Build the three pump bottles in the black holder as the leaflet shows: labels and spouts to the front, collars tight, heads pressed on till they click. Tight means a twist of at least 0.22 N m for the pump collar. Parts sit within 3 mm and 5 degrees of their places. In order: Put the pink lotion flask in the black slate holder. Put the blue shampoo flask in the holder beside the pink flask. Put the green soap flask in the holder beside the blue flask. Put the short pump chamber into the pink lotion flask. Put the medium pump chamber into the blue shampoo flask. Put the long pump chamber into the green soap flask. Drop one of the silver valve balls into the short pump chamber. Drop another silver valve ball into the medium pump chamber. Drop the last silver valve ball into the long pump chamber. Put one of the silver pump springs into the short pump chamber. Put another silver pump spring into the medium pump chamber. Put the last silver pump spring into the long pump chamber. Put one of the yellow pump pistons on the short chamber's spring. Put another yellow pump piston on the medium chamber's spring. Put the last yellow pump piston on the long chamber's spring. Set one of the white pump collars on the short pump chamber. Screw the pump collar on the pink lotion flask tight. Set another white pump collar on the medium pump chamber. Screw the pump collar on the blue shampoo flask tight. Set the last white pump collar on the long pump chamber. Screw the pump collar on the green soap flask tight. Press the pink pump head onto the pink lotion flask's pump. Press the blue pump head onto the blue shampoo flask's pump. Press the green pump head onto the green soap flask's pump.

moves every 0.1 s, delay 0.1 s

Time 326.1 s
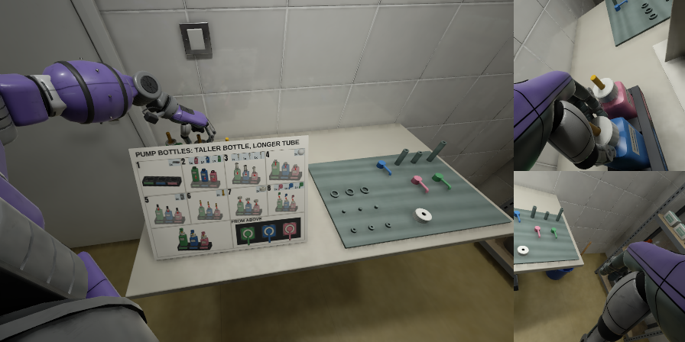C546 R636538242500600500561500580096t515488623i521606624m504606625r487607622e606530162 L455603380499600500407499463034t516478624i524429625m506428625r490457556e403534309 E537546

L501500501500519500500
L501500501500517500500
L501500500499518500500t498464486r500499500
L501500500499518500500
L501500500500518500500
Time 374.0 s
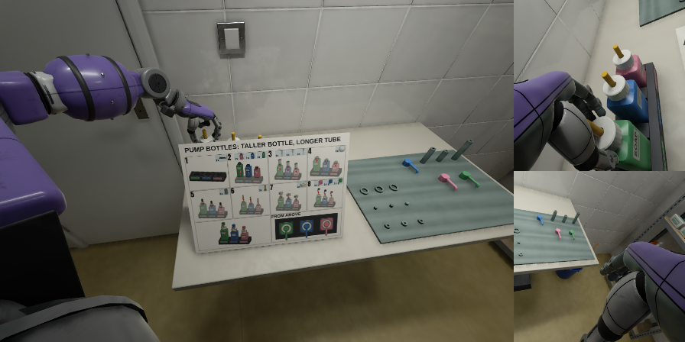C546 R636539243500600500561500580096t515488623i521606624m504606625r487607622e606530162 L460599382499600500421499439047t515485624i524422625m506422625r490460566e402533308 E537546

L501500499500464500500
L500499500500463500500
L500499501501462500500
L500500501501456500500
L500500501500451500500
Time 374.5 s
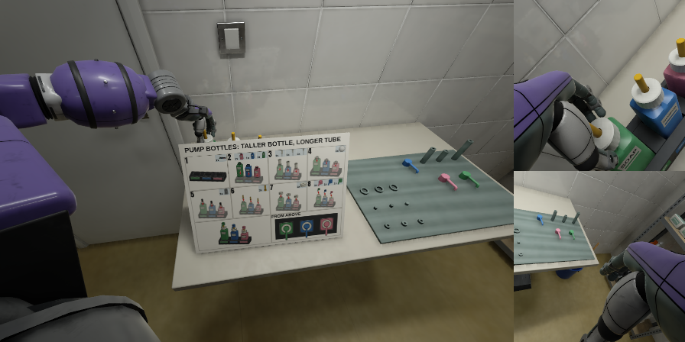C546 R636539243500600500561500580096t515488623i521606624m504606625r487607622e606530162 L460599381500600499485499401047t515485624i524422625m506422625r490460566e401533307 E537546

L500500501500449500500e526508525
L500501501500448501500
L500499501500448501500
L500501499499449501500t500497500i500502500m500503500
L500501499499459501500t500495500i500504500m500505500
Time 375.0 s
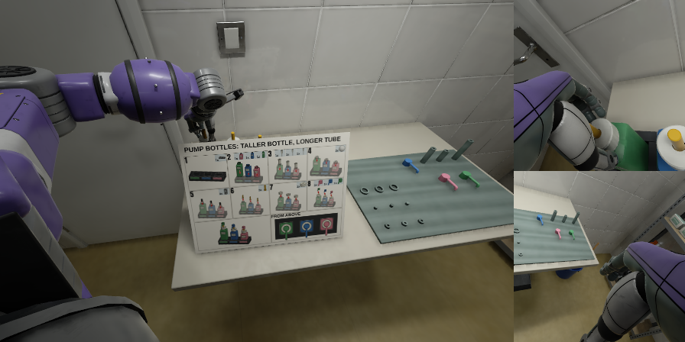C546 R636538242500600500561500580096t515488623i521606624m504606625r487607622e606530162 L460598382501600500573499432047t515485624i524422625m506422625r490460566e415537319 E537546

L501500499499472501500m500505500
L500500499499495501500t499495500i500504500m500505500e507498504
L500500500500517501500t499496500i500504501m501500500
L500500500500534500500t499501500
L500501499499545500500t499499499i500499500m500502499
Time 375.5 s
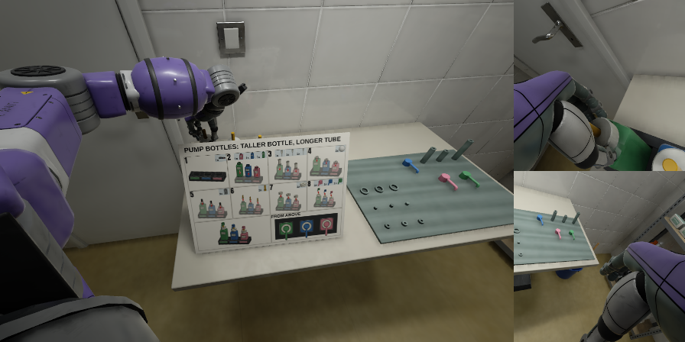C546 R636538243500600500560500580096t515488623i521606624m504606625r487607622e606530161 L460598382500600500581500442038t515480625i524428626m506426626r490460566e422538323 E537546

L499501499499548500500t501485497i499506498m499509497r500500499
L500500499500549500500t502471492i499513496m499515495r500500497
L500500500500549499500t503463487i498517495m500518494
L500500500500550499500r500500497
L499500500500546499500i498517496m500518494r500500497
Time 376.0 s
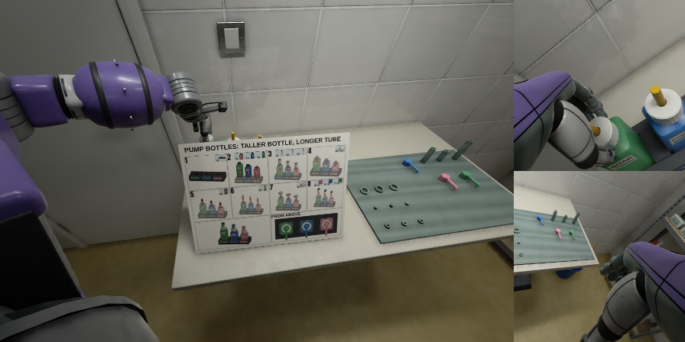C546 R636538243500600500560500580096t515488623i521606624m504606625r487607622e606530162 L460599381499600499505499400033t516477624i524429625m506428625r490460563e405535312 E537546

L499500500500541499500
L499500501500539499500r500499497
L499500501500536499500
L499500501500534499500t502465487r500499497
L500500501500533499500
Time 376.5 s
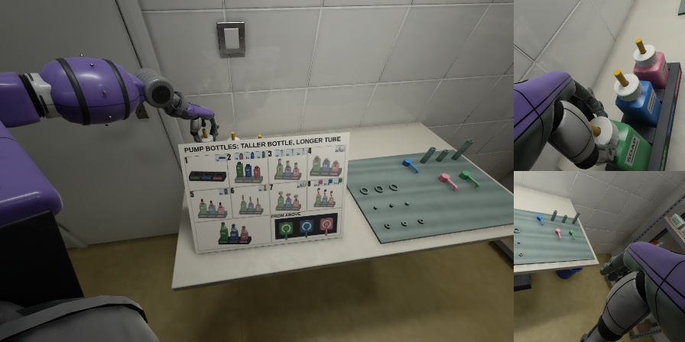C546 R636538243500600500561500580096t515488623i521606624m504606625r487607622e606530162 L460599381499600499436499424033t517477624i524430625m506428625r490459559e400532306 E537546

L500500501500529499500
L501500501500524500500t501465487i498517495r500499499
L501500501500520500500
L501500501500518500500
L501500501500518499500t496465487r500499499
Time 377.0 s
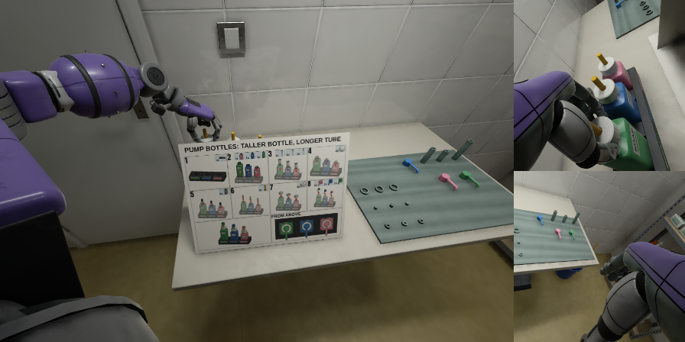C546 R636538243500600500561500580096t515488623i521606624m504606625r487607622e606530162 L460599382500600500408500461033t521477624i524429625m506429625r490458556e404534310 E537546

L501500500500519499500
L500500500500519500500e513501512
L501500500500519500500t491464487m500515495
L501500500500519500500
L501500499500514500500t487464486m500513495
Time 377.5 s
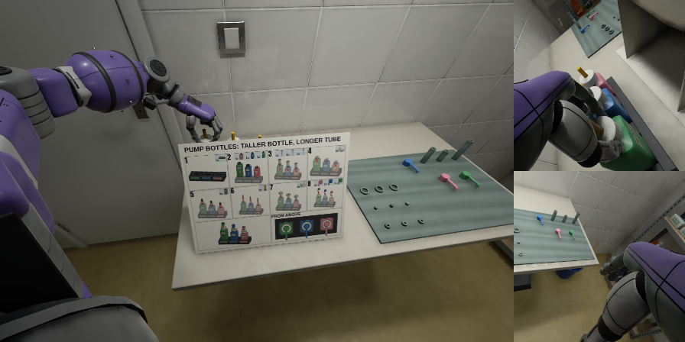C546 R636538242500600500561500580096t515488623i521606624m504606625r487607622e606530162 L460599382500600500400500493032t526477624i523429625m505431625r490457556e410536316 E537546

hold
Lt484465486m501513495
hold
Lt484466486m502514494
Lt483466486m502515494
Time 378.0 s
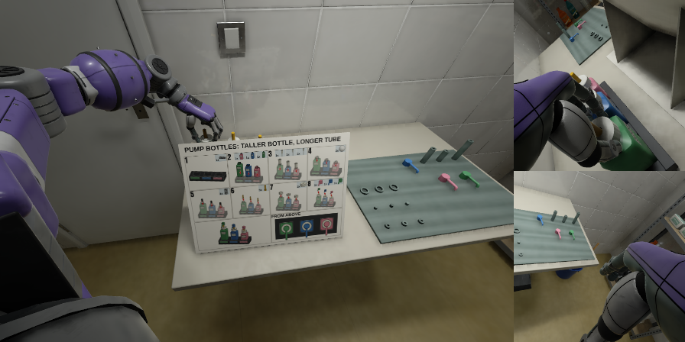C546 R636538243500600500561500580096t515488623i521606624m504606625r487607622e606530162 L460599381500600500400500501031t525476624i524430625m504431625r490457556e413537318 E537546

Lt488468488i498515496m501514495
Lt495486497i499507499m501507498
L500499501t501500500i500499500m500501500
Lt500501500i500499500m500499500
L500498501t499501500i500498500m500498500
L500491500500495500500t498501500i500498500m500498500
L500481500500488500500t499503500i500496500m500496500
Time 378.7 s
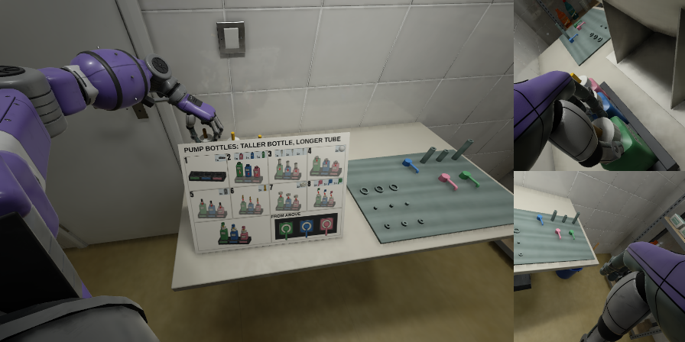C546 R636538242500600500561500580096t515488623i521606624m504606625r487607622e606530161 L460598381500600500400500502035t526478624i524428625m504429625r490457556e413536318 E537546

L500483499500489500500t494508500i500493500m501493500r500502504
L500493500500495500500t492506500i500496500m502495500r500503506
Lt493503500r500502507
Lt496500500r500501506
Lt498499500m501500500
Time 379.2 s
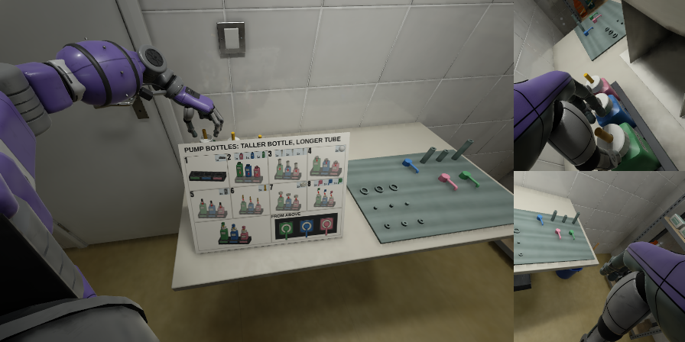C546 R636538243500600500561500580096t515488623i521606624m504606625r487607622e606530162 L460593382500600500401500489048t518485624i524422625m505422626r490459561e409535315 E537546

Lt498500500r500500502
Lt499500500r500500501
L499500499t499500500
hold
hold
hold
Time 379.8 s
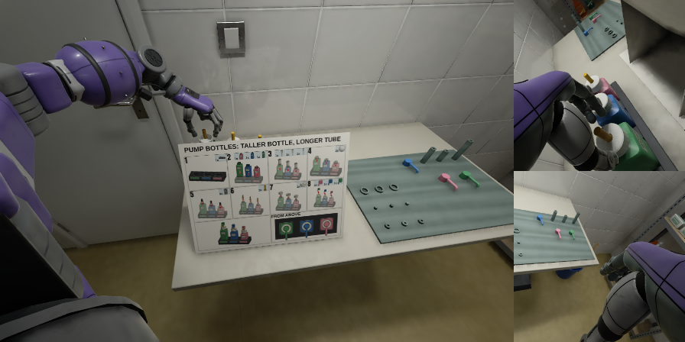C546 R636538243500600500561500580096t515488623i521606624m504606625r487607622e606530161 L460593381500600500401500489048t515485624i524422625m506422626r490460566e409534315 E537546

L500485500
L500471500
L500468500
L500472500
L500484500
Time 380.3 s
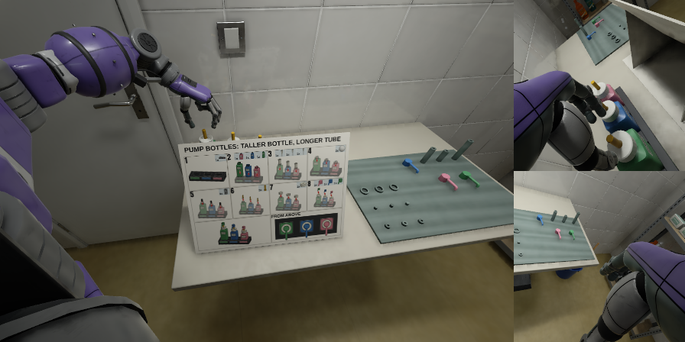C546 R636538243500600500561500580096t515488623i521606624m504606625r487607622e606530162 L460583381500600500401500489048t515485624i524422625m506422626r490460566e408533314 E537546

L500495500
hold
hold
hold
B502498500
B506494500
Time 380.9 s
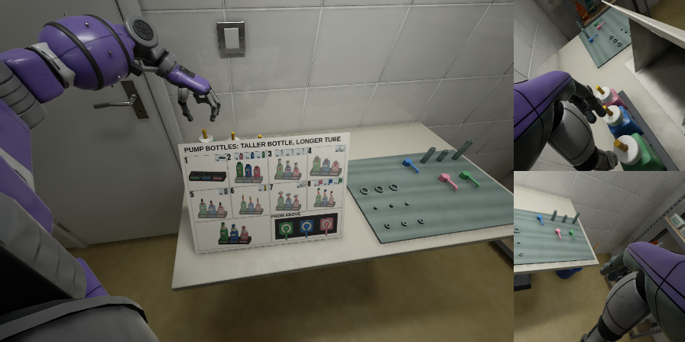C546 R636538243500600500561500580096t515488623i521606624m504606625r487607622e606530162 L460579381500600500401500489048t515485624i524422625m506422626r490460566e408532314 E537546

B511489500
B516484500
B521480499
B525476499
B528473499
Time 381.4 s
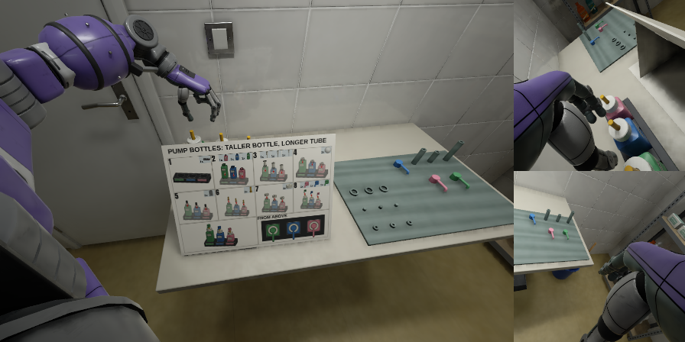C546 R636538242500600500561500580096t515488623i521606624m504606625r487607622e605530161 L460579381500600500401500489048t515485624i524422625m506422626r490460566e407532314 E537546

B531470500
B534467500
B535465499
B537464499
B537464499
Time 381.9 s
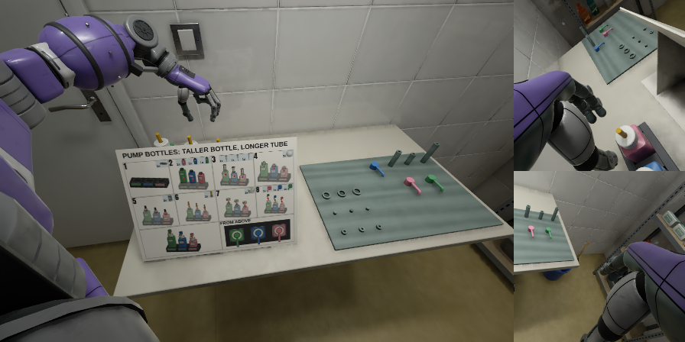C546 R636538242500600500561500580096t515488623i521606624m504606625r487607622e603530161 L460579381500600500401500489048t515485624i524422625m506422626r490460566e405532314 E537546

B537464499
B538463499
B536464500
B534466500
B533468499
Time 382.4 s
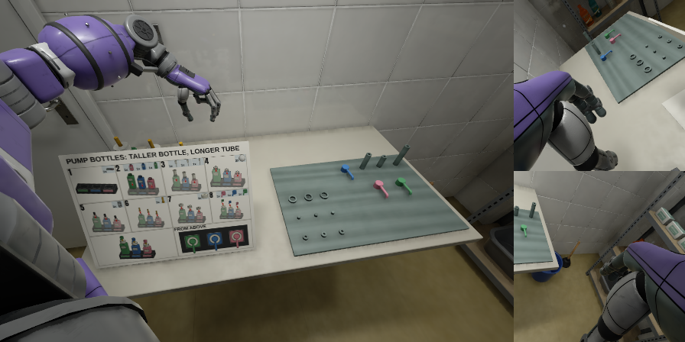C546 R636539243500600500560500580096t515488623i521606624m504606625r487607622e606530161 L460579381500600500401500489048t515485624i524422625m506422626r490460566e408532314 E537546

B530470499
B527473500
B523478500
B519482499
L498500500500499500500 B515486499
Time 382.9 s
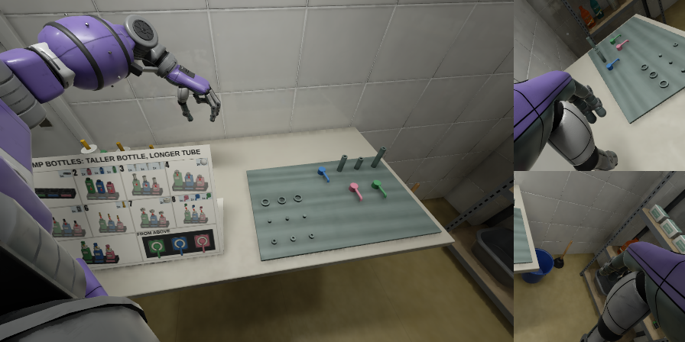C546 R636539243500600500560500580096t515488623i521606624m504606625r487607622e604530161 L460579381500600500401500489048t515485624i524422625m506422626r490460566e406532314 E537546

B511490500
L499500500500500500500 B506494500
hold
hold
hold
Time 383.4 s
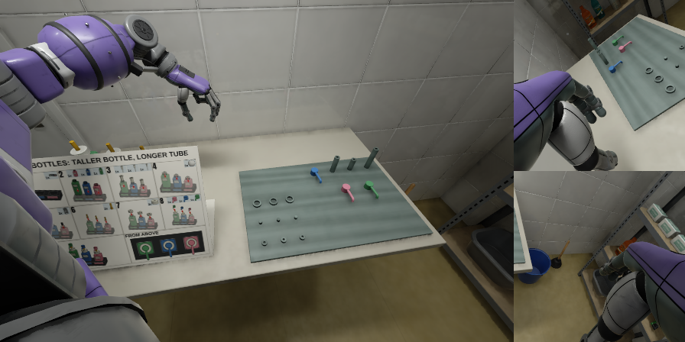C546 R636539243500600500560500580096t515488623i521606624m504606625r487607622e606530162 L460579381500600500401500488048t515485624i524422625m506422626r490460566e408532314 E537546

hold
hold
hold
hold
L516506497500498500500
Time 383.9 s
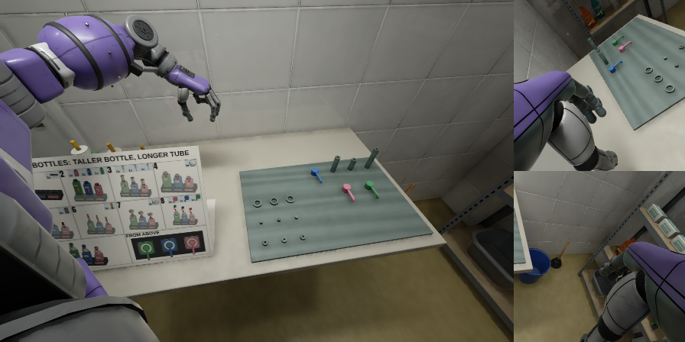C546 R636538243500600500561500580096t515488623i521606624m504606625r487607622e606530162 L460579381500600500401500488048t515485624i524422625m506422626r490460566e408532314 E537546

L534512494500496500500m500501500
L545515492500494500500t500495500i499502500m500503500
L550517491500493500500t500498500i500501500m500501500
L552518491500492500500t500495500i500503500m500502500
L551518491500491500500t500501500i500501500m500499500
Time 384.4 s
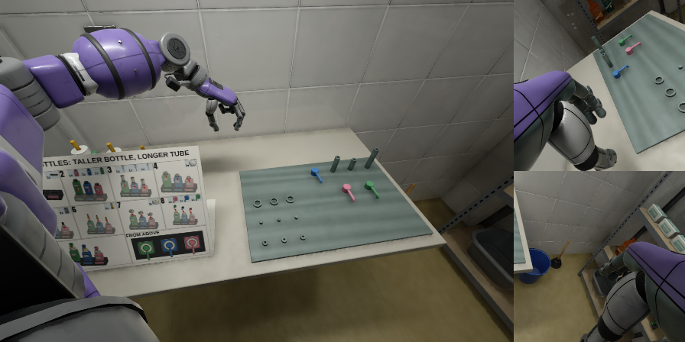C546 R636538243500600500561500580096t515488623i521606624m504606625r487607622e606530162 L481586378499600500402499479043t515482624i524423625m506424626r490460566e411534317 E537546

L551517491501491499500i500499500
L552517490501491499500i500499500m500499500e522504514
L551518490500491499500e526503515
L551517491500491500500
L552517491500491500500
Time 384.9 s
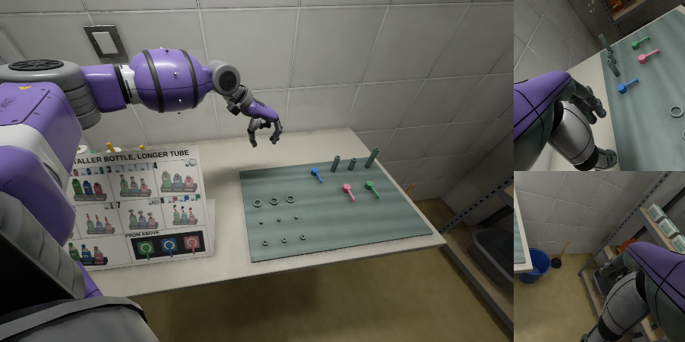C546 R636538242500600500561500580096t515488623i521606624m504606625r487607622e606530162 L506595373500600500407500464045t515483624i524423625m506423626r490460566e423537324 E537546

L552518491501491500500
L552518491501490499500
L551518491500490499500
L552518490500491500500
L552518491501491500500e550510504
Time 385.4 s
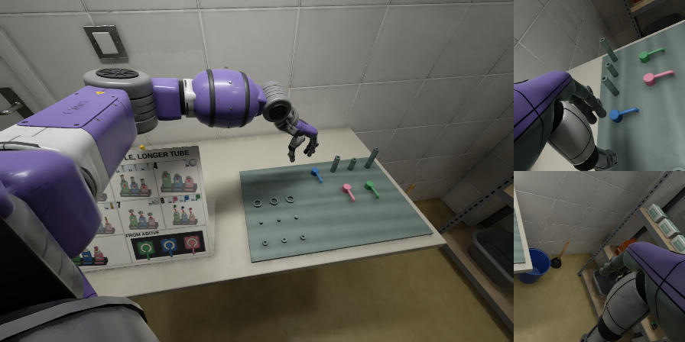C546 R636538242500600500561500580096t515488623i521606624m504606625r487607622e606530162 L537605367500600499415500447045t515483624i524423625m506423626r490460566e444542331 E537546

L551518492501490500500e551510500
L552518491501490500500e553512496
L551519491500492500500e554514492
L549517492500493500500e553513487
L541515493501495500500e546511485
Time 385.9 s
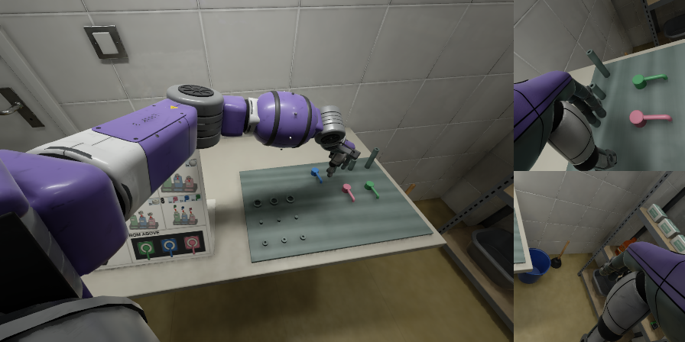C546 R636538242500600500561500580096t515488623i521606624m504606625r487607622e606530162 L563614363500600499424500435045t515483624i524423625m506423626r490460566e473549330 E537546

L532511495501496500500
L517507498
hold
hold
L499500501
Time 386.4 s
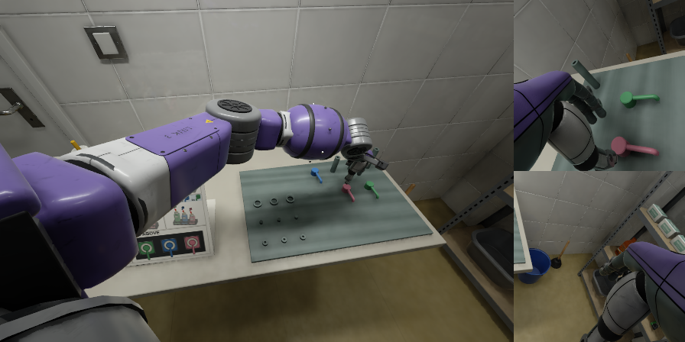C546 R636539243500600500560500580096t515488623i521606624m504606625r487607622e606530162 L578619360500600500428500431045t515483624i524423625m506423626r490460566e489552324 E537546

L500501500
L500509500
L499517500
L499521500
L500521500500501500500
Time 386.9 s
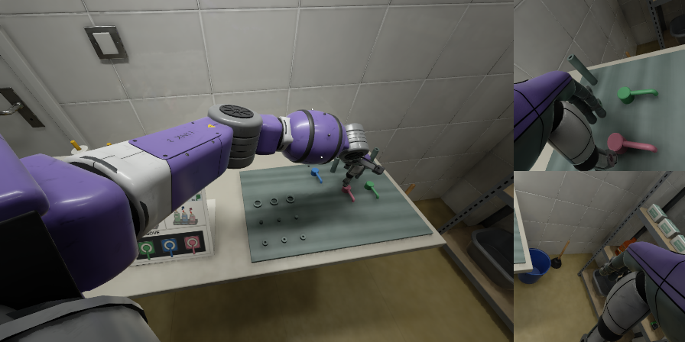C546 R636539243500600500561500580096t515488623i521606624m504606625r487607622e606530162 L577623360500600500428500431045t515483624i524423625m506423626r490460566e490554324 E537546

L500518500
L500515500t500497500i500503500m500503500
L500512500t500495500i500505500m500505500
L500510500t500495500i500505500m500505500
Lt500496500i500505500m500505500
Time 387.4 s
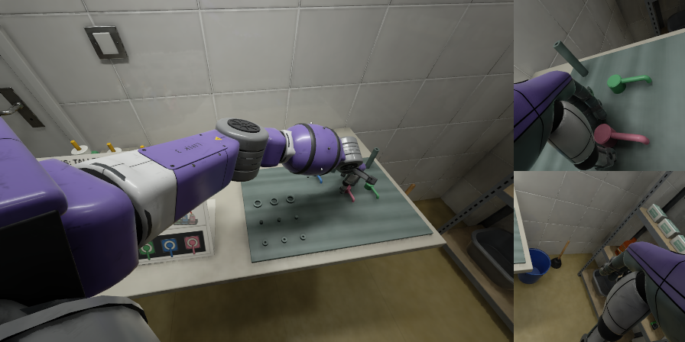C546 R636539243500600500561500580096t515488623i521606624m504606625r487607622e606530162 L577632360500600500427500431040t515481624i524426625m506426626r490460566e492559321 E537546

L500502500t500496500i500505500m500506500
Lt500496500i500505500m500505500
Lt500496500i500505500m500506500
Lt500496500i500505500m500506500
Lt500496500i500505500m500506500
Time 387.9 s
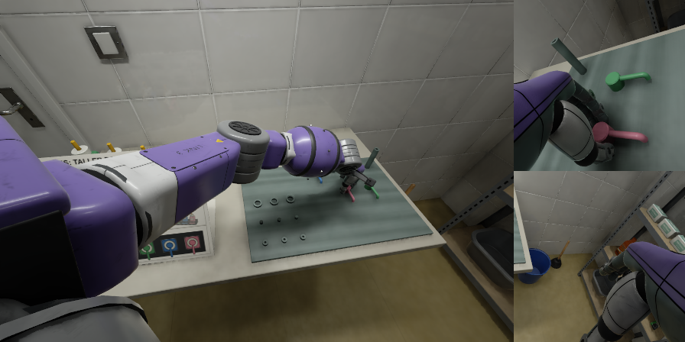C546 R636539243500600500561500580096t515488623i521606624m504606625r487607622e606530162 L577634360500600500427500431025t515475624i524434625m506434626r490460566e493560320 E537546

Lt500495500i500505500m500506500
Lt500496499i500502499m500503499
Lt501485496i499506498m500506497r500500498
Lt502476491i498510496m499510494r500500497
L500500501t502474491i498512496m499512494
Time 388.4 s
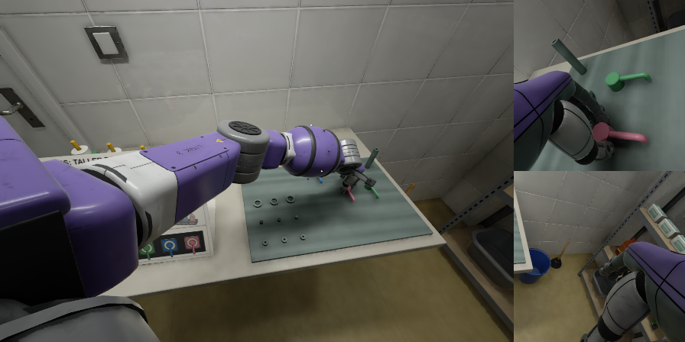C546 R636539243500600500561500580096t515488623i521606624m504606625r487607622e606530162 L577634360500600500427500431018t515472624i524438625m506439626r490460564e493560320 E537546

L501500501t502474491i498513496m499513494r500500497
Lt502475491r500500497
hold
Lr500499497
hold
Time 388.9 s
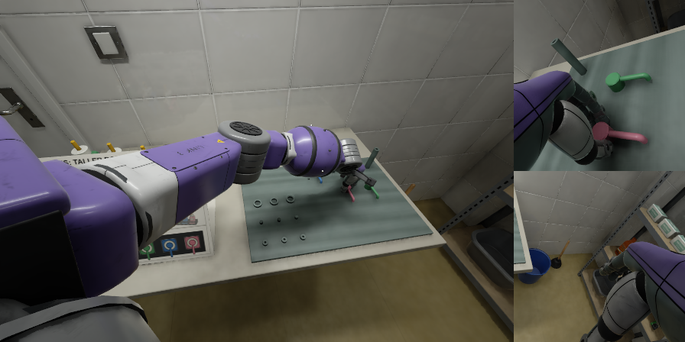C546 R636539243500600500561500580096t515488623i521606624m504606625r487607622e606530162 L578634360500600500427500431017t515471624i524438625m505439625r490460560e493560320 E537546

L500496500
L500488500i497513495r500499498
L500483500
L499484500e495489507
L499488500r500499499
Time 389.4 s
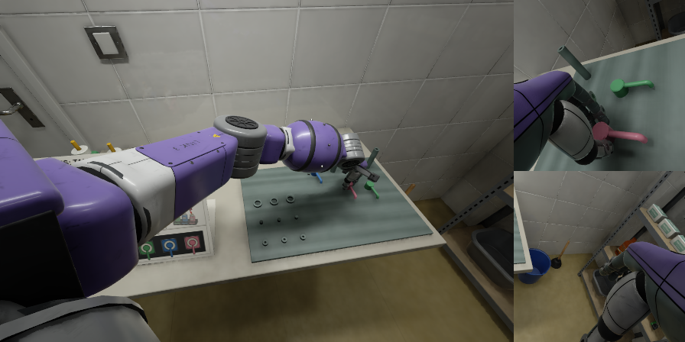C546 R636539243500600500560500580096t515488623i521606624m504606625r487607622e606530162 L578630360500600500427500431017t515471624i524438625m505439625r490458557e492558321 E537546

L500494500
hold
hold
hold
L486491501
L470484503
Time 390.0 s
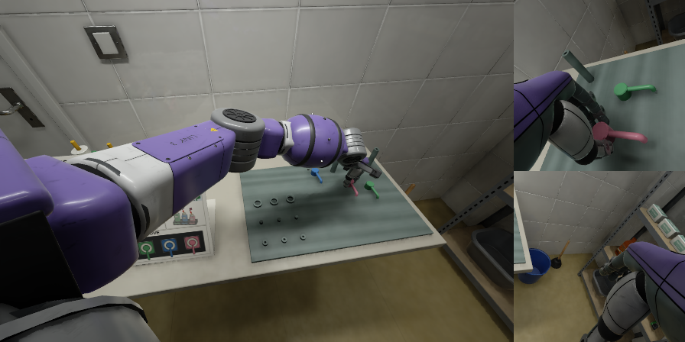C546 R636538243500600500561500580096t515488623i521606624m504606625r487607622e606530162 L577626360500600500427500431017t515471624i523438625m505439625r490457556e491556323 E537546

L457484504
L450488503
L447488504e446488511
L445488504e446486507
L446487504e447486503
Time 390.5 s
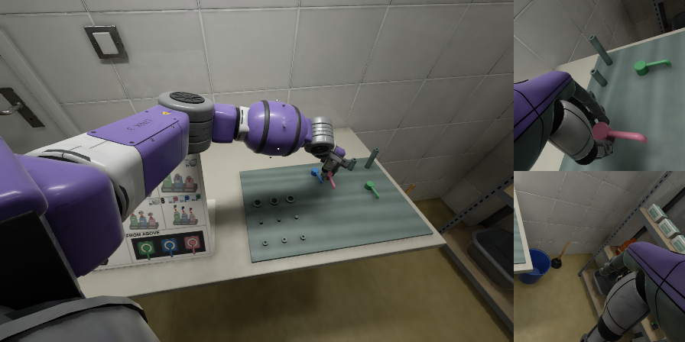C546 R636538243500600500560500580096t515488623i521606624m504606625r487607622e606530161 L558619362500600500428501431017t515471624i523438625m505439625r490457556e465551331 E537546

L446487504e448487499
L446487504e449487494
L446486504e450486490
L447486504
L447487504498500501500
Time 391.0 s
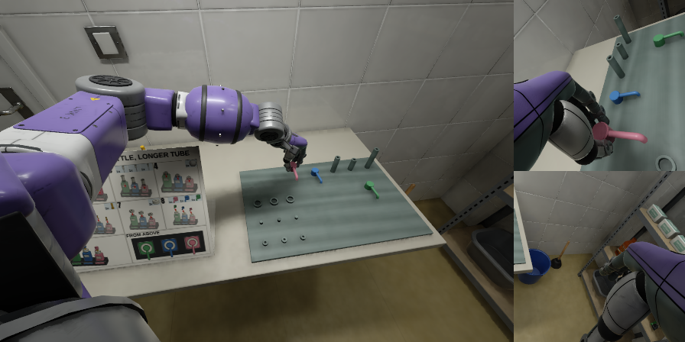C546 R636538243500600500560500580096t515488623i521606624m504606625r487607622e606530161 L526611365501600501428501431017t515471624i523438625m505439625r490457556e437544329 E537546

L448485504
L447485504499500500500
L447486504
L447487504
L447487504
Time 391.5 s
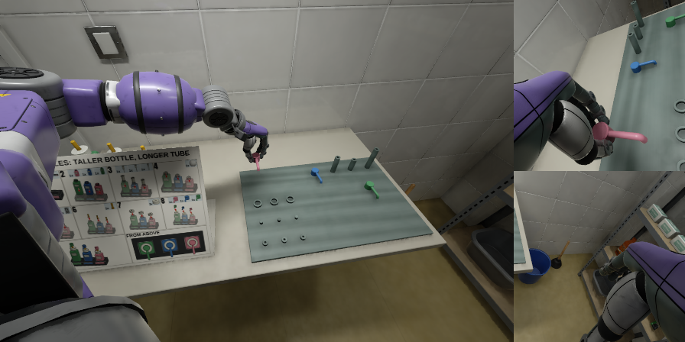C546 R636539243500600500560500580096t515488623i521606624m504606625r487607622e606530161 L497603367500600499428500431017t515471624i523438625m505439625r490457556e414537318 E537546

L447488504
L448489504499500500500
L447491505
L446492505e479495475
L447493504e483498476
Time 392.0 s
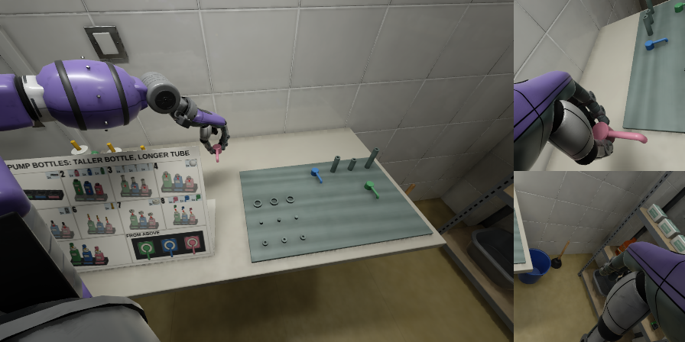C546 R636539243500600500561500580096t515488623i521606624m504606625r487607622e606530161 L467597369501600499428499431017t515471624i523438625m505439625r490457556e398532303 E537546

L445494504
L446494505499500501500
L445494505
L447494504
L447494504
